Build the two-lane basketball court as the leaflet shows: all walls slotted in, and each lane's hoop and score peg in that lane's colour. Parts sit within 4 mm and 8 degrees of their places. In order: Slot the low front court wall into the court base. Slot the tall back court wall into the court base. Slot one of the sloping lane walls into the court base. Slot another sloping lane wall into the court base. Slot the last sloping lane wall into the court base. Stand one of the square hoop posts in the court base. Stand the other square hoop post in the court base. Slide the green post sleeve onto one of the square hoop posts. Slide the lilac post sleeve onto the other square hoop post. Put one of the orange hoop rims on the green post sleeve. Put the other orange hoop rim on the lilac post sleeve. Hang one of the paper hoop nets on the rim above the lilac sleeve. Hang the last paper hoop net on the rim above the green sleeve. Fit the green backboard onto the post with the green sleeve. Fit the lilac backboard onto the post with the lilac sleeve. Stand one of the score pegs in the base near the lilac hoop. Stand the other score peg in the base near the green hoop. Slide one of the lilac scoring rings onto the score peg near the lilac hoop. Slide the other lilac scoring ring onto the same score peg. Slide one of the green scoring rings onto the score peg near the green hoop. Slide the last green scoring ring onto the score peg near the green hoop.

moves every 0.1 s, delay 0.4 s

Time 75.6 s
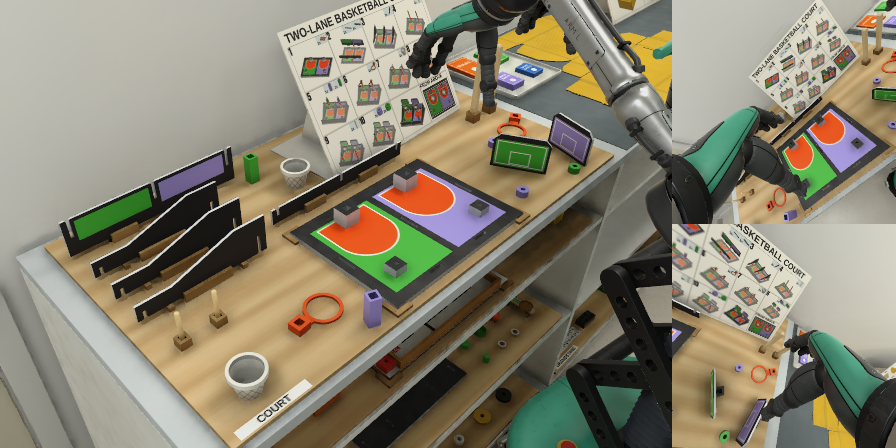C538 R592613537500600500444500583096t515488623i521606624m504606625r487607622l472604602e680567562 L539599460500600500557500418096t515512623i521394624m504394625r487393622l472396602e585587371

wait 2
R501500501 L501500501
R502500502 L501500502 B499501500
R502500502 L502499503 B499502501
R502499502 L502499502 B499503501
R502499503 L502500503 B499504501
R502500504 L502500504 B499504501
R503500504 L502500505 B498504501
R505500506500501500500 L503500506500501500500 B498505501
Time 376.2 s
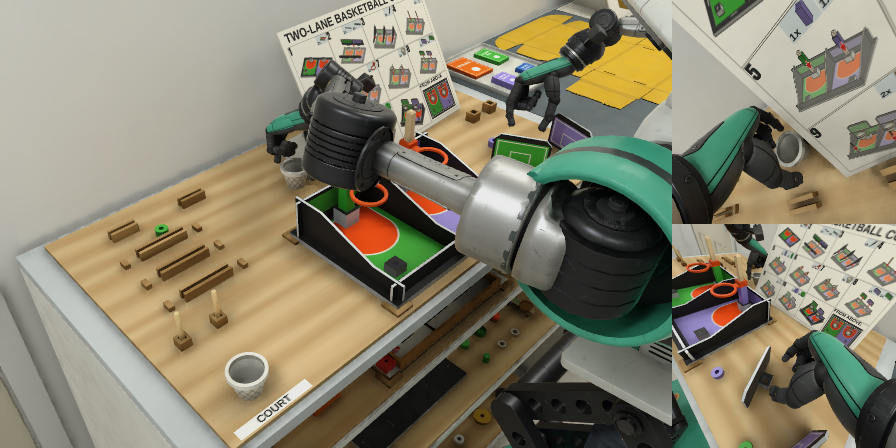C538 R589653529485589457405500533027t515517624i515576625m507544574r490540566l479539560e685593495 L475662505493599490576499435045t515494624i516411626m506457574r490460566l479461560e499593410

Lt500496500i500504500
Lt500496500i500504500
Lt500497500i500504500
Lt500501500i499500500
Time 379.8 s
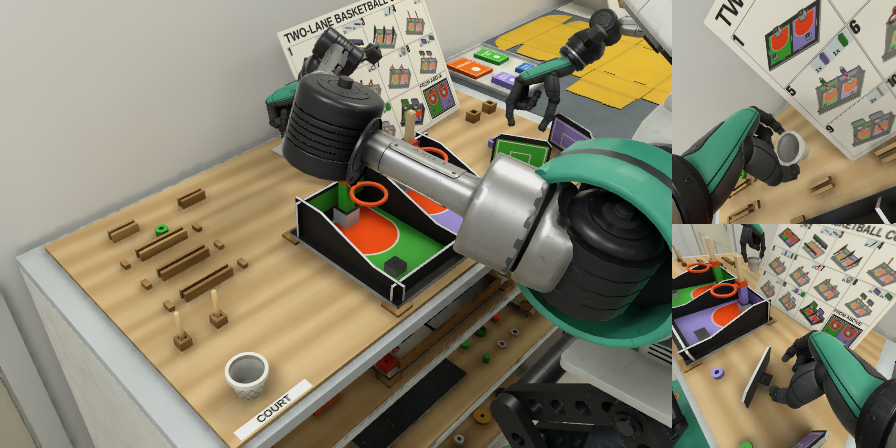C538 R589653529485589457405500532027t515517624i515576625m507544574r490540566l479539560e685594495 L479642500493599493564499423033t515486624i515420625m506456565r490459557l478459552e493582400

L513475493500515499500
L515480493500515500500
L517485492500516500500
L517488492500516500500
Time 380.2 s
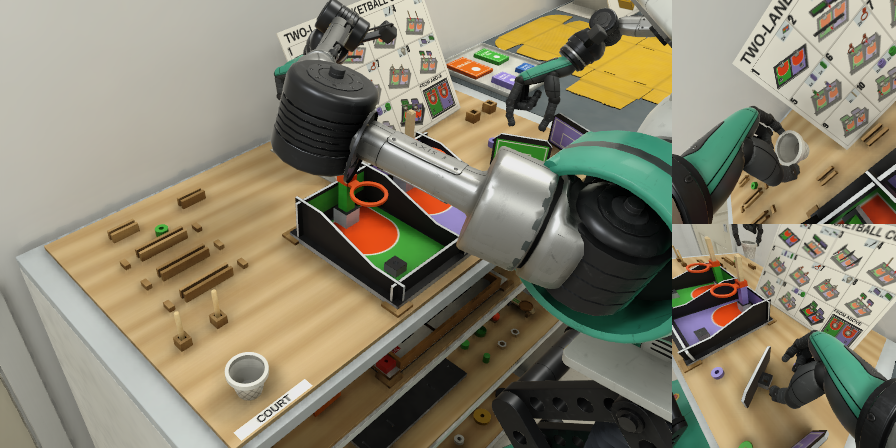C538 R589653529485589457405500533027t515517624i515576625m507544574r490540566l479539560e685593495 L484629497491599494548499412033t515486624i515420625m506456565r490459557l478459552e492577393

L517491492499516499500
L516494492499516499500
Re500501500 L517495492500516500500e497500490
L517496492500516500500e497501490
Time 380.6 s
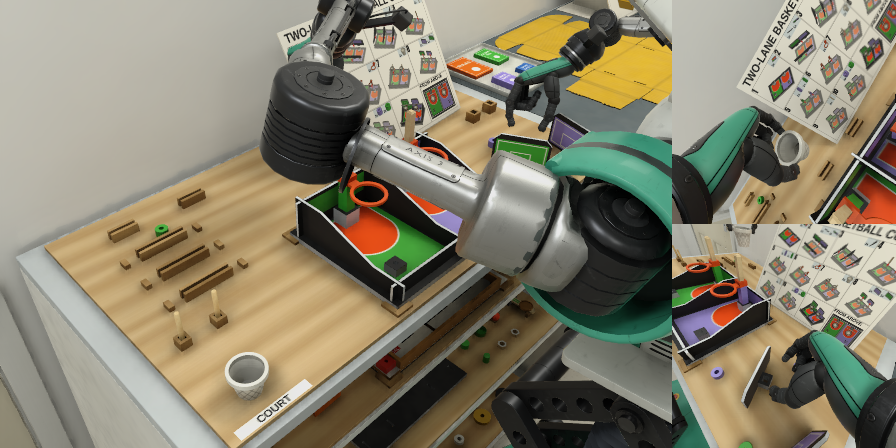C538 R589653529485589457405500532027t515517624i515576625m507544574r490540566l479539560e685593495 L491622494490599497526500403033t515486624i515420625m506456565r490459557l478459552e490576388

L517496492500517499500e498503492
L516496492500517499500
L516496492500516500500
L517494492500516500500
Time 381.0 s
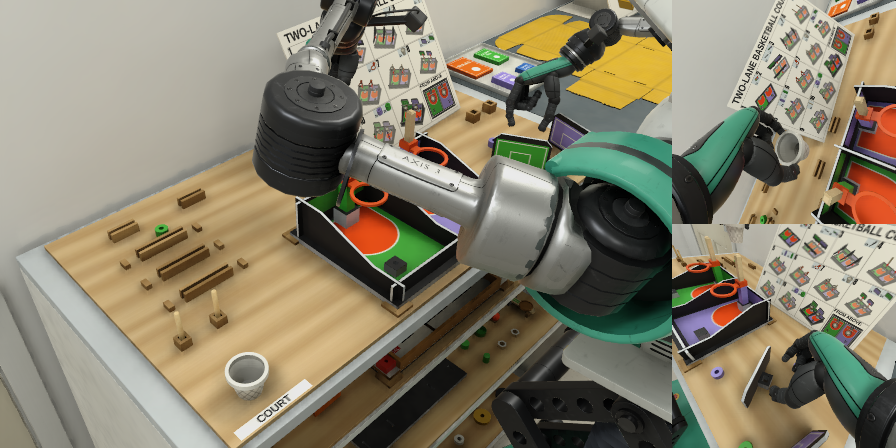C538 R589653529485589457405500532027t515517624i515576625m507544574r490540566l479539560e685593495 L497620491489599499505499400033t515486624i515420625m506456565r490459557l478459552e488576384

L517497491499516500500
L517498493499516499500
L517499494500516499500
L516500496500516500500
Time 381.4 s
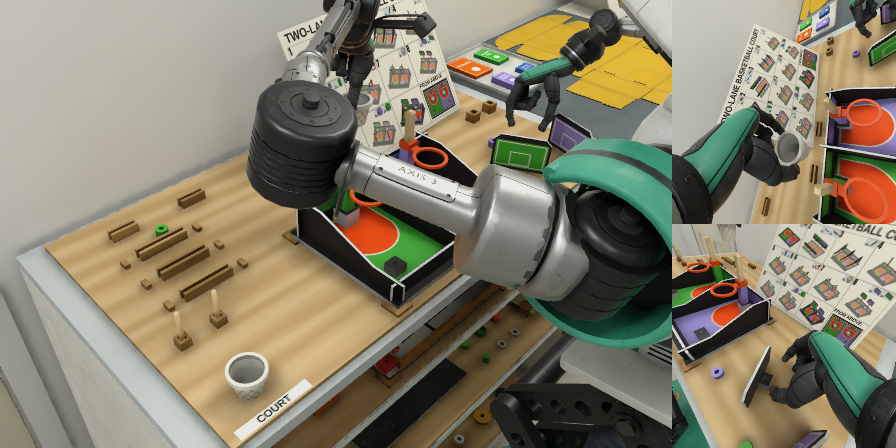C538 R589653529485589457405500532027t515517624i515576625m507544574r490540566l479539560e685594495 L505619488489599502478499402033t515486624i515420625m506456565r490459557l478459552e487578381

L516500497500516500500
L516502498500516499500e501504506
L516503499500516499500
L516504499500516500500
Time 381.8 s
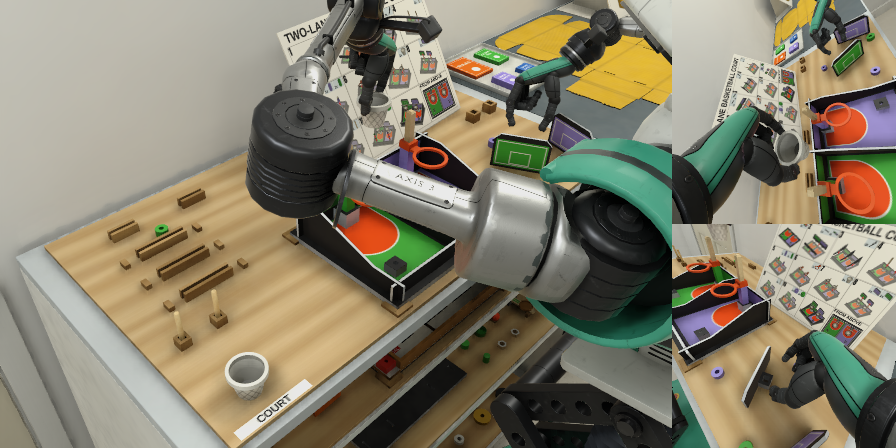C538 R589653529485589457405500532027t515517624i515576625m507544574r490540566l479539560e685594495 L513618485490599504455499411033t515486624i515420625m506456565r490459557l478459552e486581382

L516507500499516500500
L515506502500516500500
L515506503500516500500
L516506502500517500500
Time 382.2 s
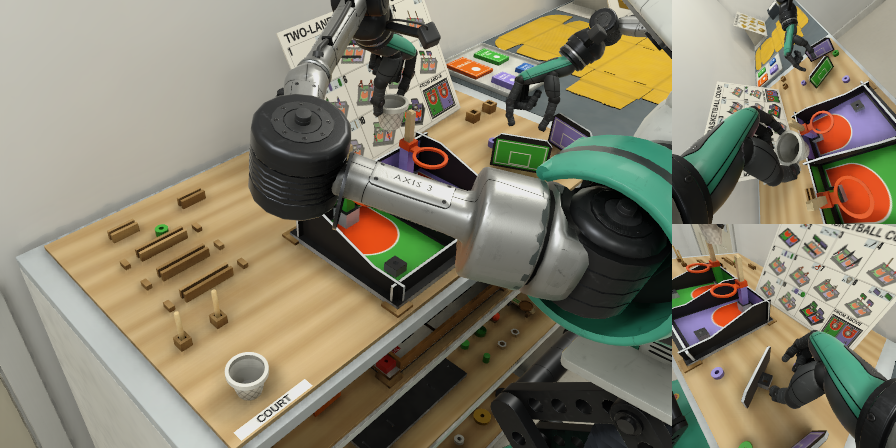C538 R589653529485589457405500532027t515517624i515576625m507544574r490540566l479539560e685593495 L519619485491599506437499422033t515486624i515420625m506456565r490459557l478459552e487583385

L515507502500516500500
L515507502500516500500e506504515
L515507503500516500500
L513509504500515500500
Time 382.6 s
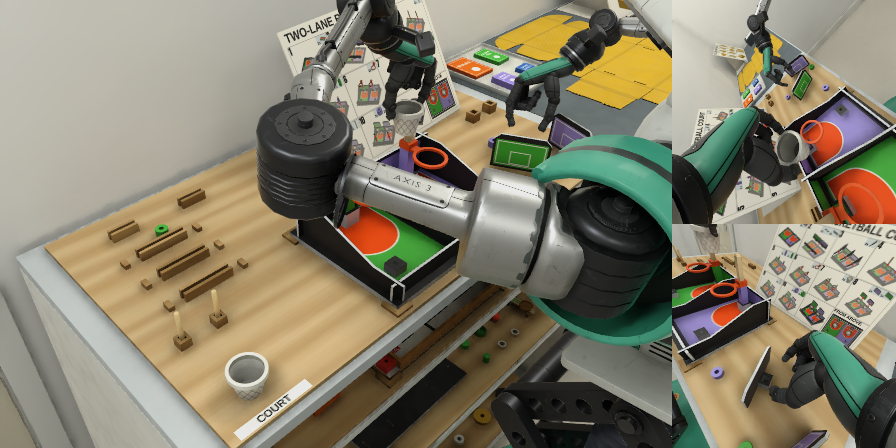C538 R589653529485589457405500532027t515517624i515576625m507544574r490540566l479539560e685593495 L525622486492599508420499439033t515486624i515420625m506456565r490459557l478459552e488586391

L512511504500513500500
L510512505500511500500
L507514505500508500500
L504514505500506500500
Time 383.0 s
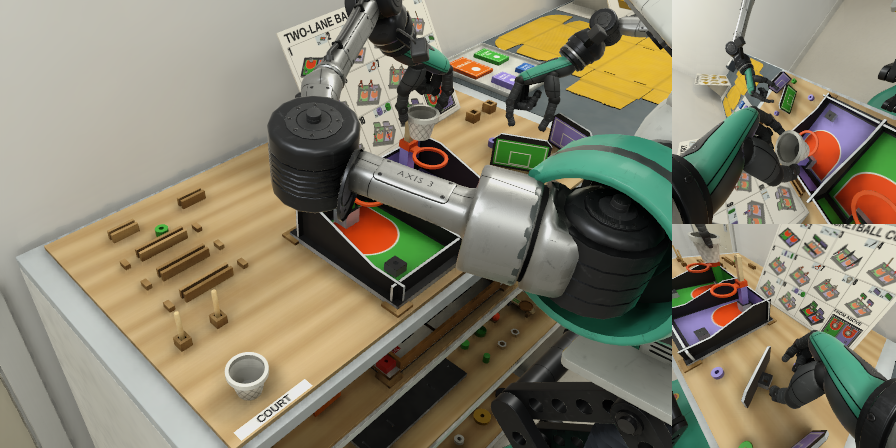C538 R589653529485589457405500533027t515517624i515576625m507544574r490540566l479539560e685593495 L532625487494599509408499460033t515486624i515420625m506456565r490459557l478459552e491589397

L502514505500505500500
L501513505500503500500
L501512503500502500500
L501511501
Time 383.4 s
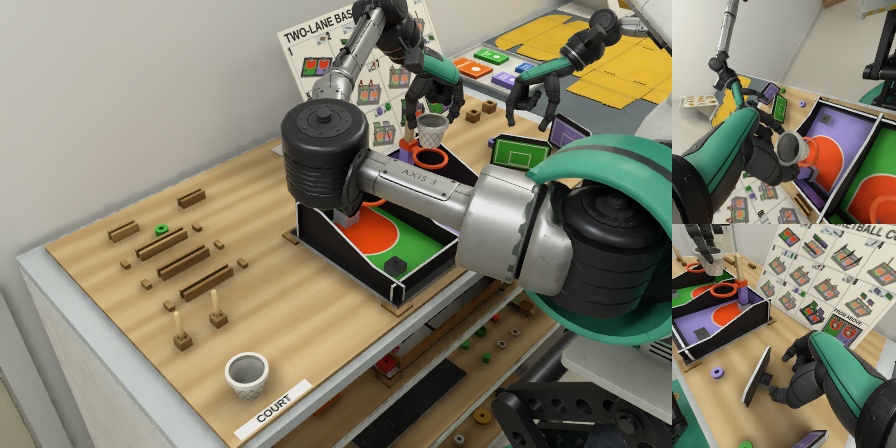C538 R589653529485589457405500532027t515517624i515576625m507544574r490540566l479539560e685593495 L536631489496599510403499474033t515486624i515420625m506456565r490459557l478459552e494593402

L501509500e500501500
L500506500e499499500
L500504500
hold
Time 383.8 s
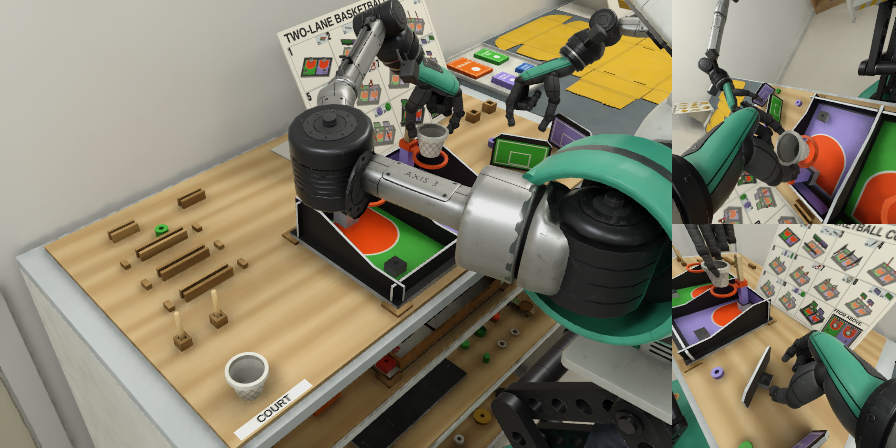C538 R589653529485589457405500532027t515517624i515576625m507544574r490540566l479539560e685593495 L536637491497599510402499479033t515486624i515420625m506456565r490459557l478459552e495596404

hold
hold
hold
hold
